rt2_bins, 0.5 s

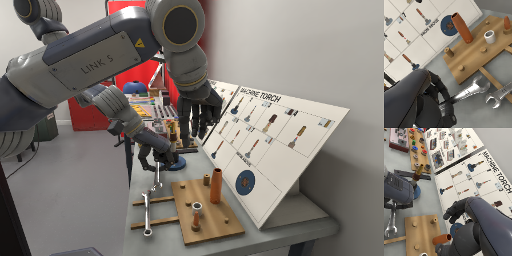R 526 -238 183, -1 0 -100, 62 79 0, 47, tips 15 16 125, 24 78 126, 6 78 126, -10 40 66, -22 39 59. L 452 -123 30, 0 1 -100, -100 6 0, 1, tips 17 -34 107, 19 -56 108, 6 -45 63, -10 -43 56, -22 -42 51. Base. Camera 432 -605 328, 23 92 -32, 97 -23 4

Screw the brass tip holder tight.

0 128 128 128 128 128 128 131 128 128 128 128 128 128 128 128 128 128 128 128 128 128 128 145 119 125 127 128 113 255 128 128 128 128 128 128 128 128 128 128 128 128 128 128 128 128 128 128
